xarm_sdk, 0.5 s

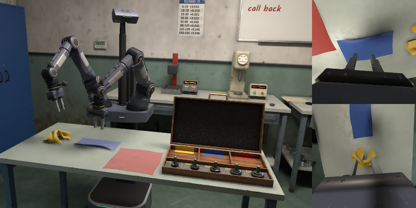R 466 -242 201, 0 26 -97, 100 -1 0, 40. L 488 17 120, -6 -4 -100, -29 -96 5, 41. Base. Camera 1871 603 636, -96 -17 -24, -18 98 3
right.set_servo_cartesian([466.4, -242.2, 201.5, -179.8, -14.9, 89.3])
right.set_gripper_position(309)
left.set_servo_cartesian([488.4, 16.8, 120.4, 177.0, 2.5, -16.9])
left.set_gripper_position(318)
base.move(0.0, 0.0, 0.0)

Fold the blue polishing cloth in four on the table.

right.set_servo_cartesian([466.4, -242.1, 201.5, -179.8, -14.9, 89.3])
right.set_gripper_position(310)
left.set_servo_cartesian([475.3, -2.7, 128.7, 180.0, 0.3, -1.2])
left.set_gripper_position(353)
base.move(-0.2, -0.2, 0.0)
